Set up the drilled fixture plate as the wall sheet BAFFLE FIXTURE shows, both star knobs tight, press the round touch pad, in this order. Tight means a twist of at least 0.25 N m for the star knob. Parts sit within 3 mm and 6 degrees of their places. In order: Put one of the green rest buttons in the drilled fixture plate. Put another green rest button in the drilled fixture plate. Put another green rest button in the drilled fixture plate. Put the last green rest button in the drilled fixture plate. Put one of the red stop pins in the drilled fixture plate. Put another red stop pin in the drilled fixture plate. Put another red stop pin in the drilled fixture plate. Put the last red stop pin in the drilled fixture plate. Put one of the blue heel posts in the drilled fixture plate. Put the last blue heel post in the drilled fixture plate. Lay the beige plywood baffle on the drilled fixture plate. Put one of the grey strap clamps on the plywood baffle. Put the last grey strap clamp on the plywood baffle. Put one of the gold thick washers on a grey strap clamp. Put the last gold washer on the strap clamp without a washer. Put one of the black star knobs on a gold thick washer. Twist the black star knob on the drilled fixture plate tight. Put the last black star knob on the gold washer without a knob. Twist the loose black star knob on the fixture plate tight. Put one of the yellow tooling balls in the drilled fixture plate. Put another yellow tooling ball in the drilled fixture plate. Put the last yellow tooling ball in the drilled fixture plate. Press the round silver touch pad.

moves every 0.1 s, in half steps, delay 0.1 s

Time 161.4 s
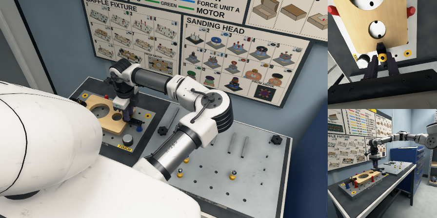C548 R464701420500600500540500592022e530627360

R500512500
R502512500
R502510500
R500506500
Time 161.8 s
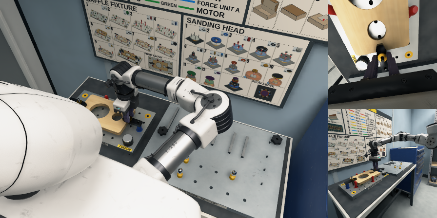C548 R464703420500600500540500592022e530628361

hold
hold
R500500500
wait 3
R500500500500500500515
R500500500500500500512
hold
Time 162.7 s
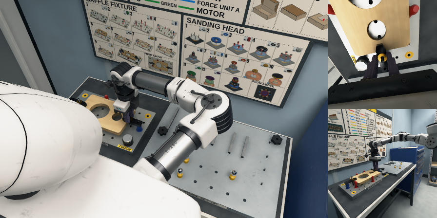C548 R465704420500600500540500592022e531628361

hold
R500498500
R500486502500498500500
R504472500500496500500
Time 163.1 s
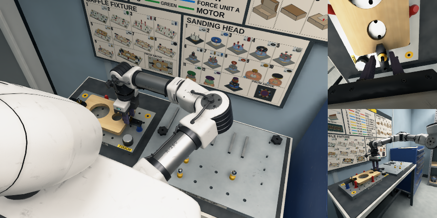C548 R464703420500600500540500592034e531628361

R524466495500488500500
R546468489500480500500
R562478484500472500500
R570488482500466500518
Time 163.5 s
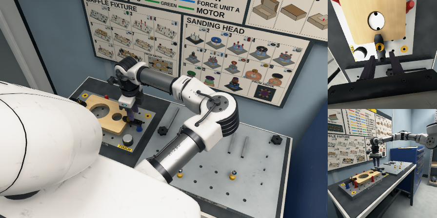C548 R471697419500600500530500595034e533625356

R571496480500464500500
R571500480500464500500
R568508482498466500500
R564514484498468500500
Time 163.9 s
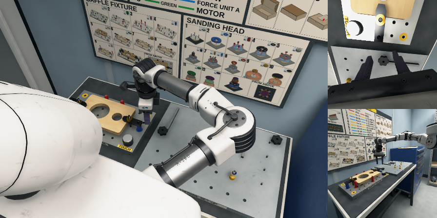C548 R484696415500600500508500600049e541626345

R554524489500472500500
R542534491500476500500
R526540493500480498500
R514538498500484498500
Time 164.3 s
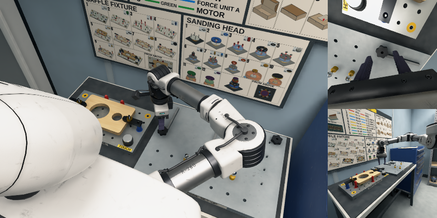C548 R496702412500600500485500599052e546630338

R506530498
R502522500500498500500
R500512500
hold
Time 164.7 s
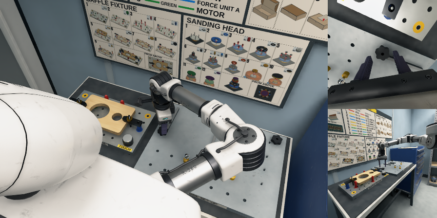C548 R497708412500600500479500598052e547633337

hold
hold
R500508500500508500500
R502518502500514500500
R502526502500512500500
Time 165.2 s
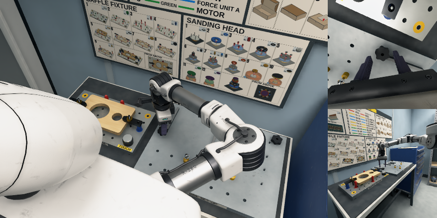C548 R497708412501600500481500598052e547634338

R502528500500508500500
R500524500
R500518500
R498510500
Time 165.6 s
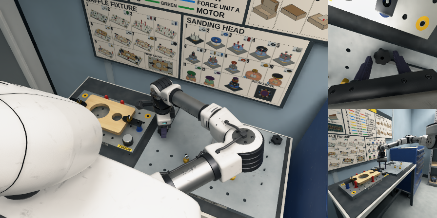C548 R498713412501600500488500599052e547636338

hold
hold
R500500500500500500473
hold
hold
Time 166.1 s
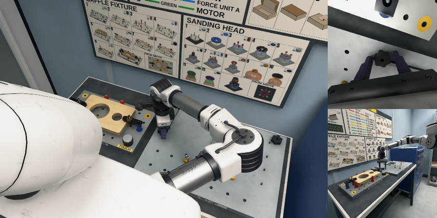C548 R497715412501600500488500599052e547637339

hold
hold
hold
R500498500
R500484500
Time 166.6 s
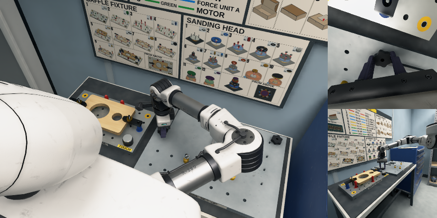C548 R497715412501600500488500599039e547637339

R498468500500498500500
R496448502500492500500
R490434504500486500500
R468424511500478500500
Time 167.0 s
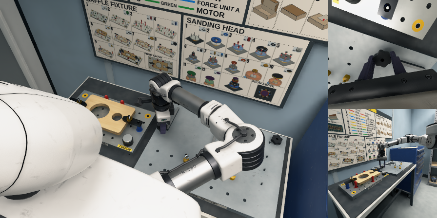C548 R497707412501600500484500599039e546634338

R442424518500472500500
R421440526498468500500
R411458530498464500500
R407476535500464500500
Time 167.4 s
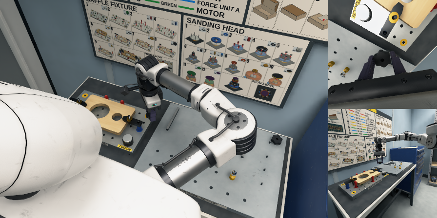C548 R486694416501600500467500594039e542627345

R409486536502464500500
R409494536500464502500
R409498534500464502500
R409500530500464500500
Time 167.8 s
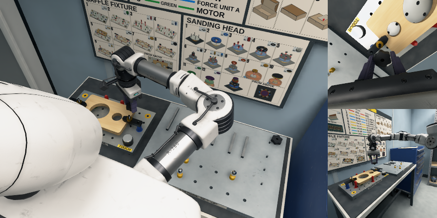C548 R465690424500600499441501580039e531627360

R409502530502464500500
R407502535502464500500
R403500537500464500500
R401500537500464500500
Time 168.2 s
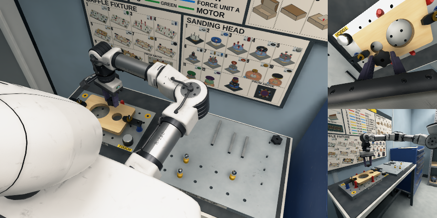C548 R445690431501600500422501562039e518629373

R403500537502464500500
R407500535502466502500
R413502534500470502500
R423506530500474500500
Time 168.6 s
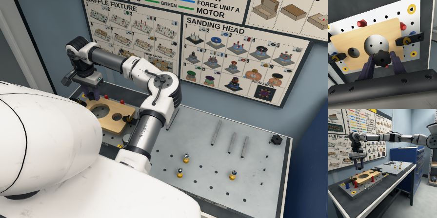C548 R425690438500600500408500540039e500631383

R431508526502478500500
R445510521502484500500
R458514517502488500500
R478516509
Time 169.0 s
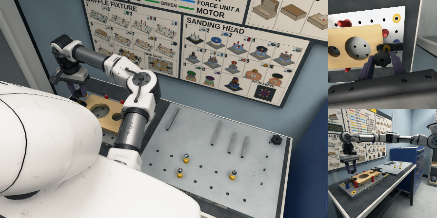C548 R412692444501600500404501527039e485633389

R492516502500498500500
R498510498
hold
R500500500
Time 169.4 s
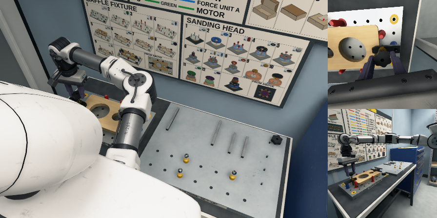C548 R410695444501600500403501525039e481635390

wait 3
R500502500
R500504498
R500508498
R500510498
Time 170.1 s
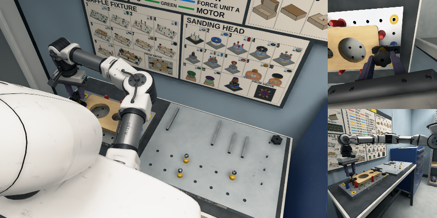C548 R410696444501600500403501525039e482635390

R498512498
R498512500
R500510500
R500510500
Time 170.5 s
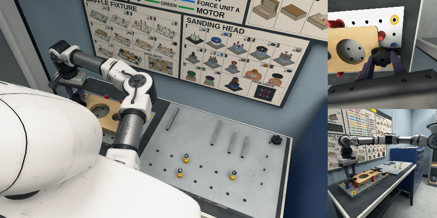C548 R409698444501600500403501525039e482636390

R500510500
hold
hold
hold
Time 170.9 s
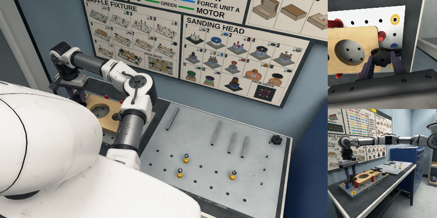C548 R410700444501600500403501525039e482637390

R500500500500544502500
R500500500500588502500
R498500500500606500500
R498500500500608500500
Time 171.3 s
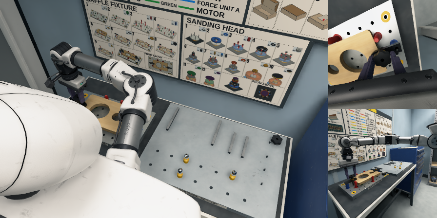C548 R409700444500600500420500561039e482637390

R498500500502608502500
R500500500500610500500
R500500500500610500500
R498500500500610500500
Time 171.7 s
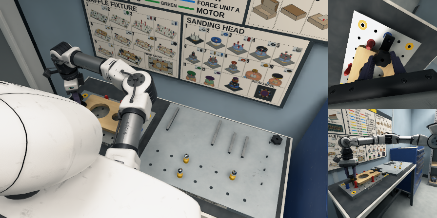C548 R409700444500600500487500599039e481635390

R500500500500608500500
R500500500500608500500
R500500500500610500500
R500500500500610500500
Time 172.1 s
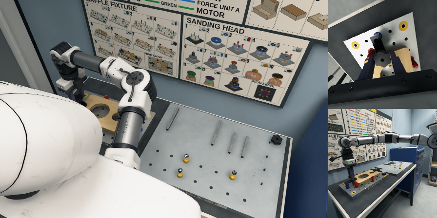C548 R410700444500600500561500579039e481633389

R500500500500608500500
R500500500500608500500
R500500500500610500500
R500500500500610500500
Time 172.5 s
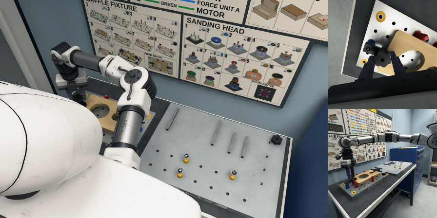C548 R410700444500600500599500512039e481631389

R500500500500610500500
R500500500500610500500
R500500500500608500500
R500500500500608500500
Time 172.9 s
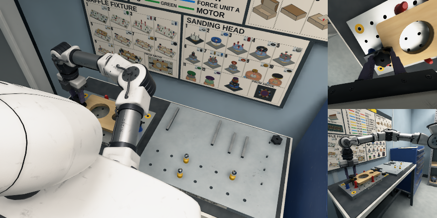C548 R410700444500600500578500438039e480628389

R500500500500610500500
R500500500500610500500
R500500500500610500500
R500500500500602500514
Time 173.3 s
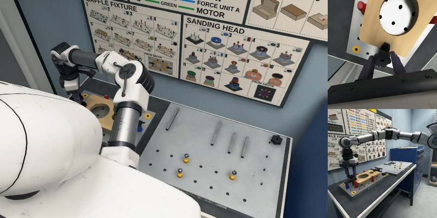C548 R410700444500600500511500401039e479624388

R500500500500566500509
hold
hold
R500500500500492500500
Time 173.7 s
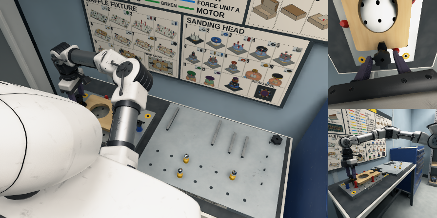C548 R410700444500600500472500404051e478622388

R500500500500456500500
R500500500500414500500
R500500500500392500500
R500500500500388500500
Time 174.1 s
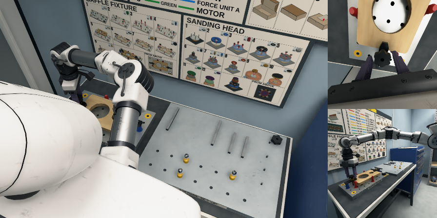C548 R410700444500600500503500400048e478623388

R500500500500388500500
R498502500500390500500
R500502500500390500500
R500500498500388500500
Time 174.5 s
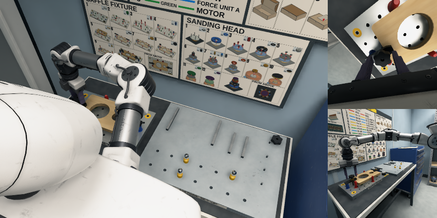C548 R410700444500600500580500441048e480627389

R502500500500388500500
R500500500500388500500
R500502500500390500500
R500500500500390500500
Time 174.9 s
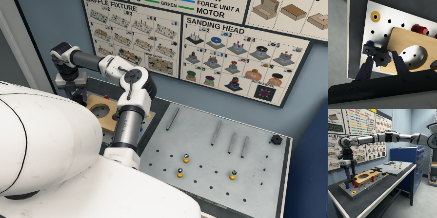C548 R410700444500600499598500517048e481630389

R500498500500388500500
R500500500500388500500
R500500500500388500500
R500500500500388500500
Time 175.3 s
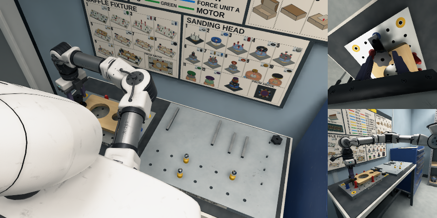C548 R410700444500600500556500583048e481633389

R500500500500390500500
R498502500500390500500
R498502500500388500500
R500500500500388500500
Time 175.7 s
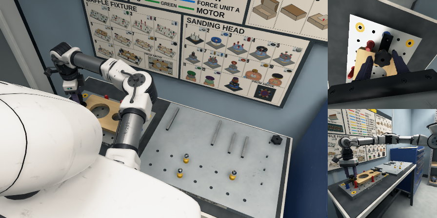C548 R410700444501600500479500598048e482635390

R500500500500388500500
R500500500500388500500
R500500500500390500500
R500500500500390500500
